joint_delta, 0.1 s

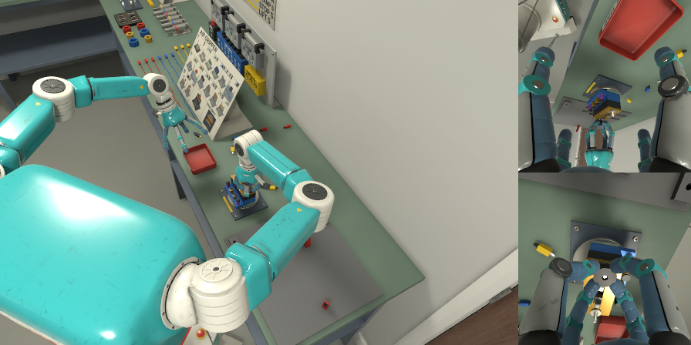R joints 70 33 -74 79 77 -81 -46, 500 -132 109, 0 0 -100, -26 97 0, 20, tips 0 -16 122, 17 0 122, 0 17 122, -16 0 122. L joints 80 37 -87 58 -58 66 61, 567 137 168, -8 -44 -90, 81 49 -32, 126, tips 0 73 123, 73 0 123, 0 -73 123, -73 0 123. Torso joints 580. Base. Camera -145 -409 1057, 59 22 -77, 39 -92 3

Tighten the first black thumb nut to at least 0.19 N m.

R496495506497494495774485t500516490i475500485m500474484r525500484 L500499500498500500499500 B500500500
